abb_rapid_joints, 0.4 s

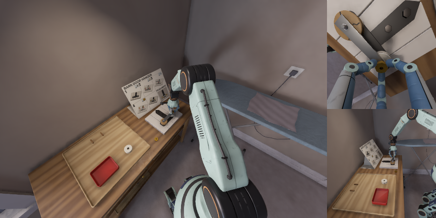R joints 13 49 82 3 42 28, 553 -138 79, 0 0 -100, 73 -69 0, 24, tips 0 -20 146, 17 10 146, -18 10 146. Torso joints 282. Base. Camera 43 177 790, 60 -27 -75, -42 -91 0
MoveAbsJ [13.5,49.4,81.6,2.7,41.8,28.1], vmax, fine, tool0;
g_MoveTo 23.9;
Set_thumb [0.0,-19.7,146.2];
Set_index [17.0,10.1,146.0];
Set_middle [-17.5,10.4,146.2];
Set_torso [282.3];
Set_base [0.0,0.0,0.0];

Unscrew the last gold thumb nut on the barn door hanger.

MoveAbsJ [13.4,49.4,81.6,2.6,41.7,-4.8], vmax, fine, tool0;
g_MoveTo 8.9;
Set_thumb [0.0,-12.2,143.3];
Set_index [9.0,5.0,142.0];
Set_middle [-7.8,4.4,142.0];
Set_base [-0.1,0.0,0.0];
